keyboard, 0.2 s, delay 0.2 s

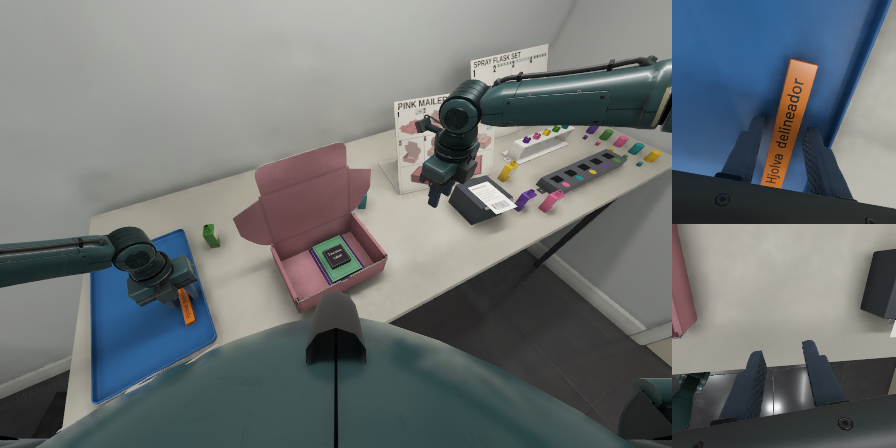R 228 397 415, 14 99 9, 75 -16 64, 34. L -357 582 257, 0 100 0, 85 0 53, 36. Base. Head 0 50. Camera 599, 0 77 64, 100 0 0

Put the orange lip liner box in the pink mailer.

L> x22
